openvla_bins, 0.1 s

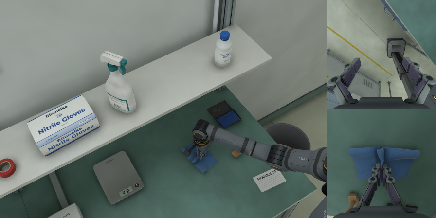R 173 214 1612, 6 57 82, -64 -61 47, 3. L 82 568 820, 6 57 82, 27 -80 54, 106. Camera 1469, -6 -57 -82

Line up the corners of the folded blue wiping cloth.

128 126 126 128 128 128 0 128 128 128 128 128 128 255
